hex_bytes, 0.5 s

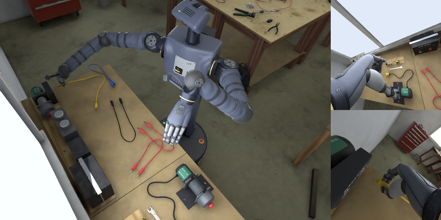R -638 1187 1120, -4 100 -3, -60 0 80, 11, tips 15 35 124, 23 61 125, 6 61 124, -10 43 56, -22 42 51. L 69 787 516, 0 100 0, 49 0 87, 96, tips 15 12 123, 21 -106 124, 4 -106 125, -13 -107 122, -28 -104 102. Base. Camera 1248, 4 79 61, 100 -5 0

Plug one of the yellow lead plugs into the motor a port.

97C7D281B8097F7801FFF800800800800800800800800800800800800800800800800800800800800800000800800800800800800800800800800800800800800800800800800
